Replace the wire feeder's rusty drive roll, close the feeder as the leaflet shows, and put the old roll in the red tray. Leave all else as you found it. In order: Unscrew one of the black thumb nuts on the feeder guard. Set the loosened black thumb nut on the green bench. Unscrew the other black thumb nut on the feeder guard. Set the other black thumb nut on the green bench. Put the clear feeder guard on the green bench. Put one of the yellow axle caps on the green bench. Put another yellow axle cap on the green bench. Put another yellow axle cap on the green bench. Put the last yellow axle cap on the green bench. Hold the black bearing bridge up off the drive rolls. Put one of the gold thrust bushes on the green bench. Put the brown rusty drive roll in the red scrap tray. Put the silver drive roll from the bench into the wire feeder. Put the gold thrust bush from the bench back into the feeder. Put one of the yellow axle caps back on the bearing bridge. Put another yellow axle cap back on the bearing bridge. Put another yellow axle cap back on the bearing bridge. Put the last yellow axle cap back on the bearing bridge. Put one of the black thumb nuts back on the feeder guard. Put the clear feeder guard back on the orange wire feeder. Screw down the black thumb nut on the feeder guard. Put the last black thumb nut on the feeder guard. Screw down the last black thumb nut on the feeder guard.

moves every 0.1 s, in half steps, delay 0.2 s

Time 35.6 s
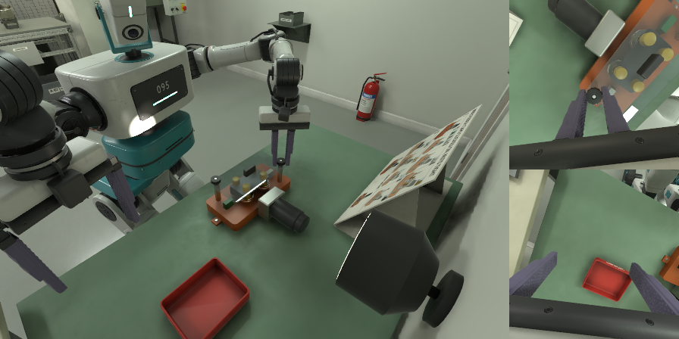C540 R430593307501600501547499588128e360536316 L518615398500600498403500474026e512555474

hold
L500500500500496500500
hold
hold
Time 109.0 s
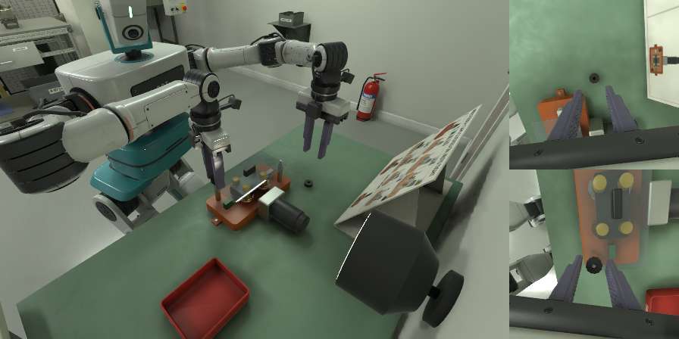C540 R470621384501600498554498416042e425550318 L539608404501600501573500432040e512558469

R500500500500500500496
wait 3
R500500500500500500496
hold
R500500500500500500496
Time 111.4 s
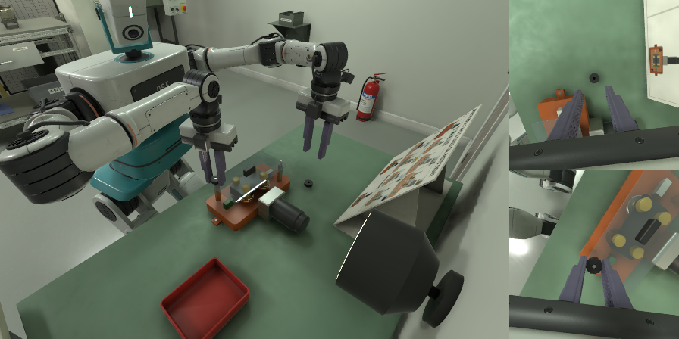C540 R467621383502600500599498485027e426556318 L539608404501600501573500432040e512558469

R500498498498392500500
R500498498500392500500
R500498498500392500500
R500498500500392500500
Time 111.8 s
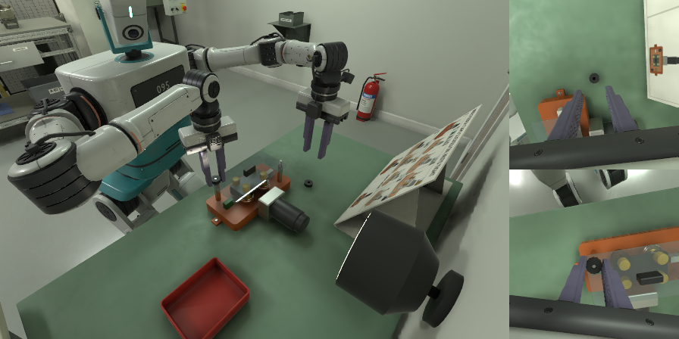C540 R465621379502600501577498564027e427560317 L539608404501600501573500432040e512558469

R500498500500392498500
R500498500500390498500
R500498500500390500500
R500498500498392500500
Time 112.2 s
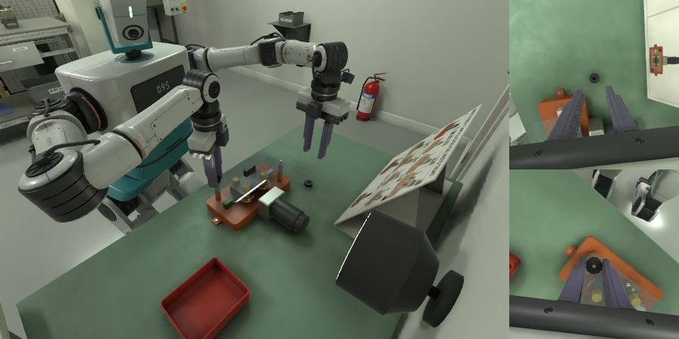C540 R467621376501600502504498600027e428564317 L539608404501600501573500432040e512558469

R500498500498412498500
R500500500500456498500
hold
hold
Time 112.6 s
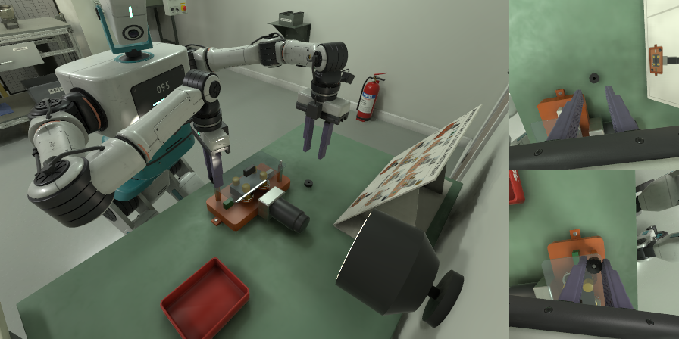C540 R469621375500600502446498584027e429567317 L539608404501600501573500432040e512558469

R500498500500500500500
R500496500
hold
hold
R500500500500500500515
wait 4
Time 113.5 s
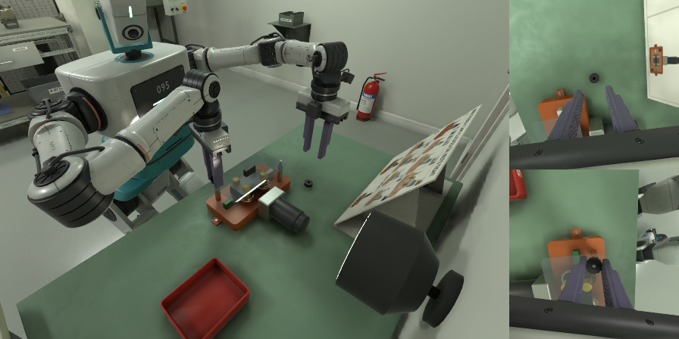C540 R469621375500600502446498584042e429567317 L539608404501600501573500432040e512558469

hold
R500500500500518500500
R500500500500564500500
R500500500500602500500
R500500500500614500500
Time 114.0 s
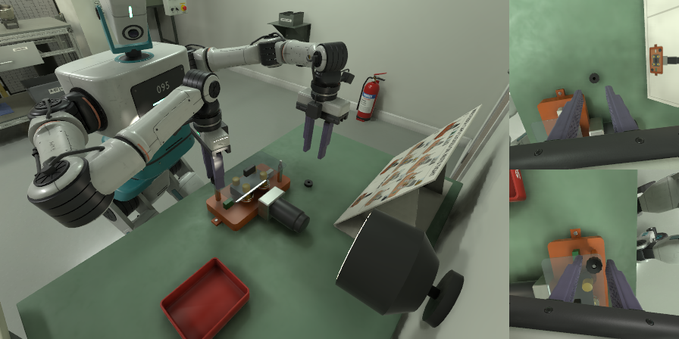C540 R469621375501600502457498590042e429566317 L539608404501600501573500432040e512558469

R500500500502616500500
R500500500502618500500
R500500500502618502500
R500500500500616502500
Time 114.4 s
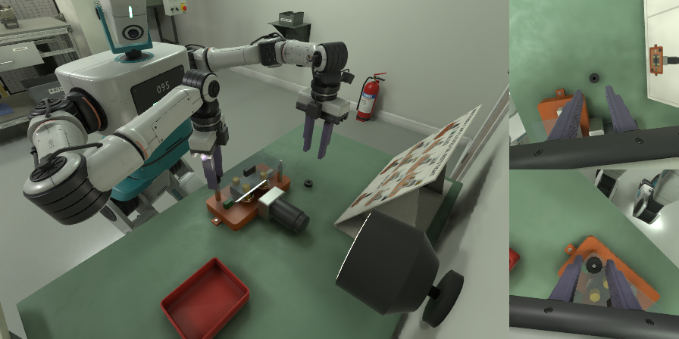C540 R466621377502600501542498591042e428564317 L539608404501600501573500432040e512558469

R500500500500616500500
R500500500500616500500
R500500500502616500500
R500498500502616500500
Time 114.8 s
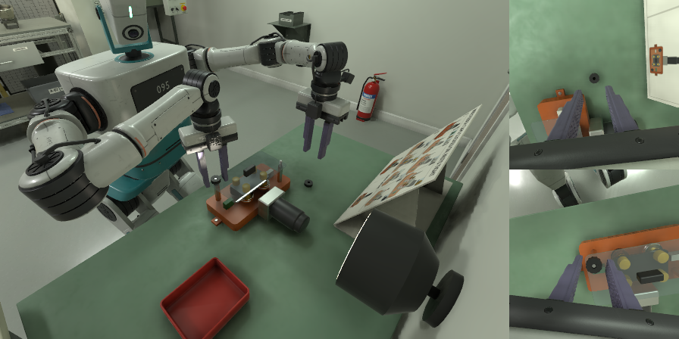C540 R466621381502600499597498524042e428562317 L539608404501600501573500432040e512558469

R500498500500616500500
R500500500500616500500
R500500500500598500500
R500500500500552500500
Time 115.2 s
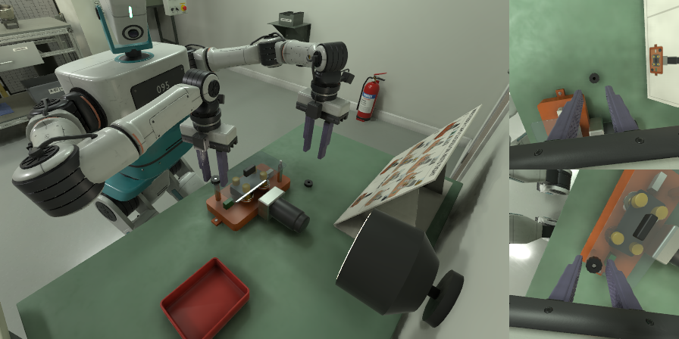C540 R469620383501600498579498439042e428559318 L539608404501600501573500432040e512558469

R500500500500514500500
R500500500
hold
hold
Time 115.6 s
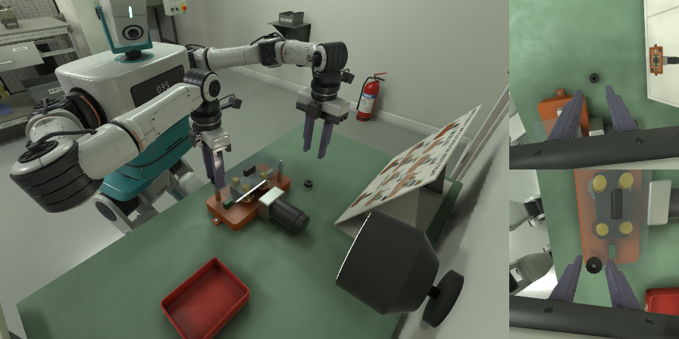C540 R470620384501600498554498416042e428559318 L539608404501600501573500432040e512558469

R500500500500500500496
hold
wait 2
R500500500500500500496
hold
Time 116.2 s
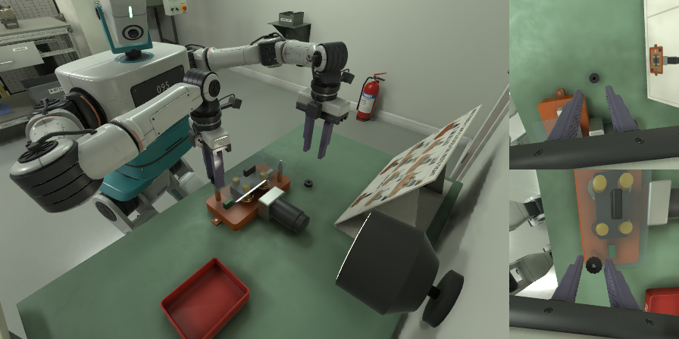C540 R470620384501600498554498416038e428559318 L539608404501600501573500432040e512558469

R500500500500500500496
hold
R500500500500500500496
hold
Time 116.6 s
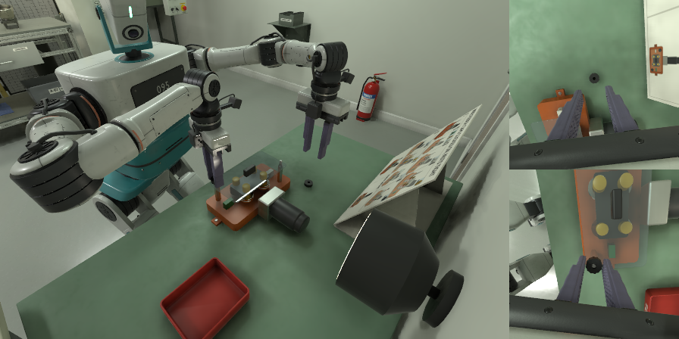C540 R470620384501600498554498416030e428559318 L539608404501600501573500432040e512558469

R500500500500500500496
hold
R500500500500500500496
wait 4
R500500500500482500500
R500500500500440500500
R500500500500406500500
